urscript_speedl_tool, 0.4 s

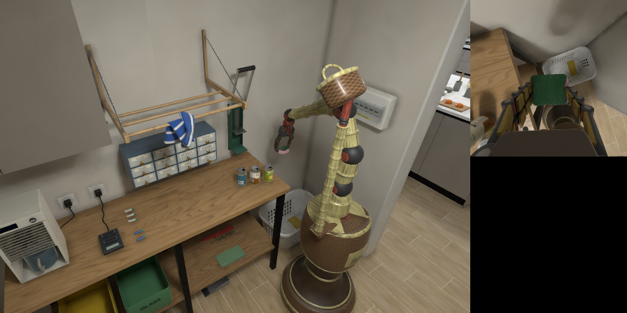R 319 1087 1666, -7 98 20, 96 1 29, 70. Camera 2130, 0 57 82, 100 0 0

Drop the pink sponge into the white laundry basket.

speedl(in_tool([0.052, 0.160, 0.158, 0.00, -0.13, 0.04]), a=5)
rq_move(121)
